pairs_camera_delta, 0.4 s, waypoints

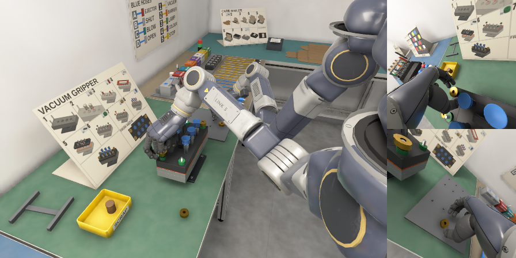R 123 -51 1045, -1 82 58, -95 -18 24, 37, tips 15 21 124, 24 73 125, 6 72 125, -10 41 66, -21 39 59. L -93 66 727, -1 82 57, 89 -25 37, 36, tips 15 -22 124, 24 -72 125, 6 -72 125, -10 -40 66, -22 -39 59. Base. Camera 1411, 0 -82 -57

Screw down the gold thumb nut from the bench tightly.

R: position x=+0 y=+0 z=+0 grip=-1 thumb thumb_x=+0 thumb_y=+0 thumb_z=+1 index index_x=+0 index_y=+0 index_z=+0 middle middle_x=+0 middle_y=+0 middle_z=+0 little little_x=+0 little_y=+0 little_z=+0 | L: position x=+0 y=+0 z=+0 rotation rx=+0.0 ry=+0.1 rz=+0.0 grip=-14 thumb thumb_x=+0 thumb_y=-7 thumb_z=+0 index index_x=+0 index_y=+8 index_z=+0 middle middle_x=+0 middle_y=+9 middle_z=+0 ring ring_x=+0 ring_y=+0 ring_z=+0 little little_x=+0 little_y=+0 little_z=+0
